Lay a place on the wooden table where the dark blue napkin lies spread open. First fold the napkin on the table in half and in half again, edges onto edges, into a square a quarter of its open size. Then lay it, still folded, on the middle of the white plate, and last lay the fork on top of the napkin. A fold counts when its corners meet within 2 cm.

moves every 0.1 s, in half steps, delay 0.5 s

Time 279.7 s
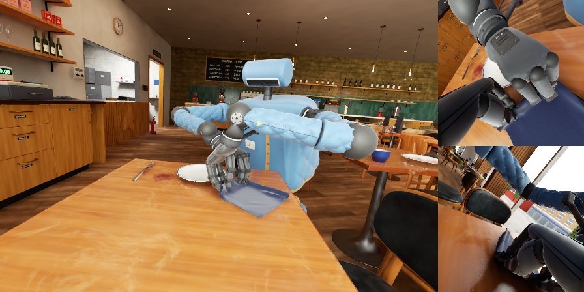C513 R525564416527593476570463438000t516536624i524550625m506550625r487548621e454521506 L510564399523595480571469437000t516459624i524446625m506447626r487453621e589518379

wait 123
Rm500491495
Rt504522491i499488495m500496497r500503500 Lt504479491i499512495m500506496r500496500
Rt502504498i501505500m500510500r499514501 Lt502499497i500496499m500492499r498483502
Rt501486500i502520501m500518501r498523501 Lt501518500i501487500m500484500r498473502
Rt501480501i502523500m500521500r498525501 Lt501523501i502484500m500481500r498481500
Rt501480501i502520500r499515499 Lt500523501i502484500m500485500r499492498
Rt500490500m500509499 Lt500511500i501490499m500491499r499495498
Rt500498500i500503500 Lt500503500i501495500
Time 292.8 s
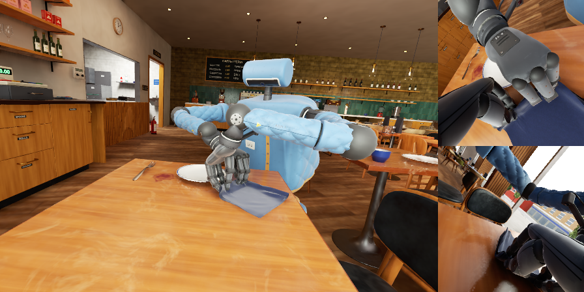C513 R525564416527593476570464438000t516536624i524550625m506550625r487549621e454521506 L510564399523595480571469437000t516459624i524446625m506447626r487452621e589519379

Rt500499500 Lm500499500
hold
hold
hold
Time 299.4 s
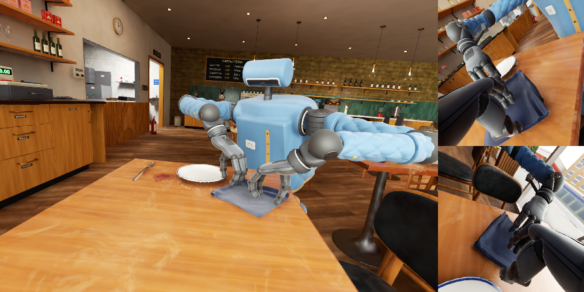C513 R515560409499600500575501433041t517518624i526575625m506575624r485576621e465506493 L541566390490599508578512438040t517481624i526425625m506425625r485425621e637520384

hold
L499500504
L496500504
L493500507
L489500512
L490500515
L490500515t501500500
L491498513
L494498510
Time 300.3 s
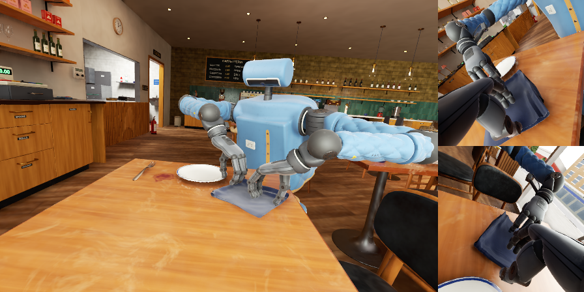C513 R515560409499600500575501433041t517518624i526575625m506575624r485576621e465507493 L541566390491599507578512438040t516482624i526425625m506425625r485425621e636520384

hold
Lt501499500
hold
hold
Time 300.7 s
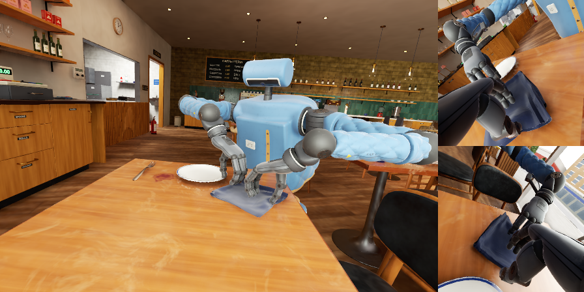C513 R515560409499600500575501433041t517518624i526575625m506575624r485576621e465507493 L539566392491599507578512438040t516482624i526425625m506425625r485425621e635520384

L500500503t500496500i500505500m500504500r500504500
L501500501501500501500t500495500i499506500m500505500r500505500
L501500501503500503500t500495500m500505500r500505500
L501500501503500505500t500495500i499506500m500505500r500505500
L501500501503500505500t500496500i499506500m500505500r500505500
L503500503504500504500t500496500i499506500m500505500r500505500
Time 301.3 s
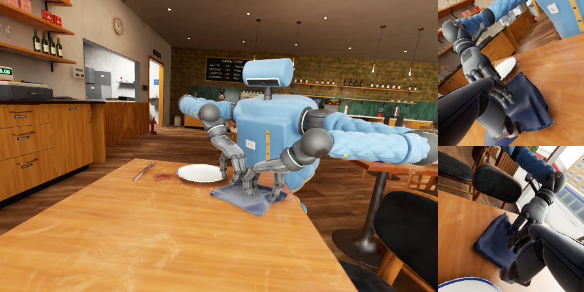C513 R515560409499600500575501433041t517518624i526575625m506575624r485576621e465506493 L538566393491599507578512438040t517482624i526425625m506425625r485425621e634520383

L501500501504500504500t500496500i499506500m500505500r500505500
L503500500505500507500t500496500i499506500m500505500r500505500
L503500500505500507500t500496500i499506500m500505500r500505500
L504500501506500508500t500496500i499507500m500505500r500505500
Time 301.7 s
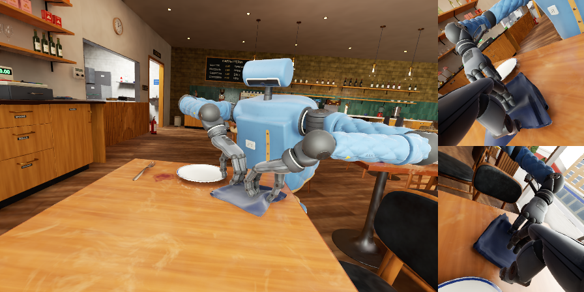C513 R515560409499600500575501433041t517518624i526575625m506575624r485576621e465506493 L538566393488599509577515439028t517477624i525433625m506432625r485432621e635521384

L504502501509500511500t500496500i499507499m500505500r500505500
L504502501509500511500t500496500i499507499m500505500r500505500
L501500501506500508500t500496500i499507499m500505500r500505500
L501500501503500505500t501496500m500506499r500505500
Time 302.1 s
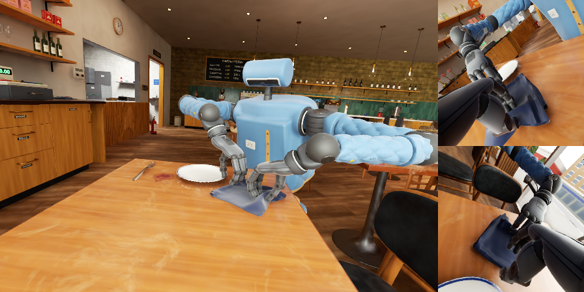C513 R515560409499600500575501433041t517518624i526575625m506575624r485576621e465507493 L539566392484598512577520439016t517472623i525440625m506438625r486438621e637521384

L500500503503500503500m500506500r500505500
Lt500495500m500506499r500506500
L500502503t501499500i500503499m500506499
Lt502488497i499509497m500504498
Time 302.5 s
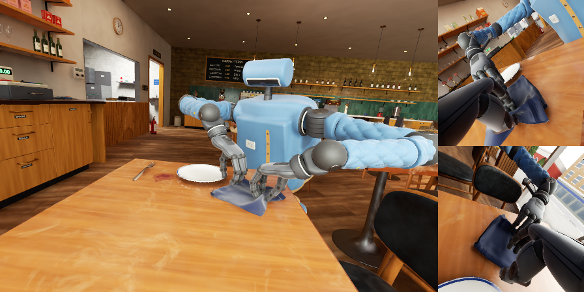C513 R515560409499600500575501433041t517518624i526575625m506575624r485576621e465507493 L539566392477596518575529440004t516466623i524448625m506444625r487445621e639521386

Lt503477492i499515494m500507496
Lt504469487i498519491m500509494r500501500
hold
hold
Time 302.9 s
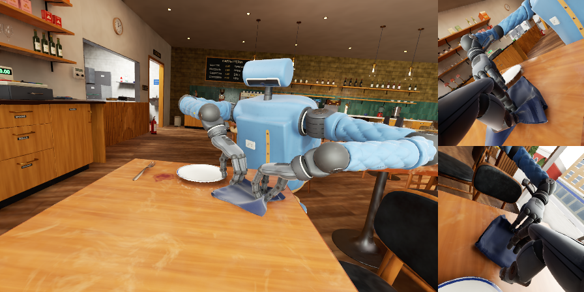C513 R515560409499600500575501433041t517518624i526575625m506575624r485576621e465507493 L539566392476595519575531441002t516466624i524448625m506448626r487450621e640521386

hold
Lm500510495
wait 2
R496492507 L499496504500500503500
R489488512e493494507 L498492506503500505500
R483480519e487488515 L495484509508500509500
R476476524e481490521 L492476509511500512500
R473474527e480492522 L492474509509500514500
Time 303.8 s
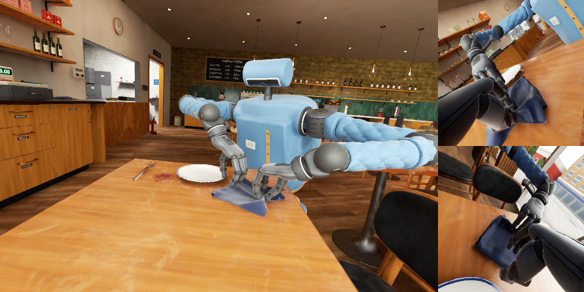C513 R515560409499600500575501433041t517518624i526575625m506575624r485576621e465507493 L539566392476595519575531441000t516464624i524448625m506448625r487452621e640521386

R473474527 L494476510508500512500
R480478522 L495482509508500509500
R487486515 L496486504505500507500
R495492509
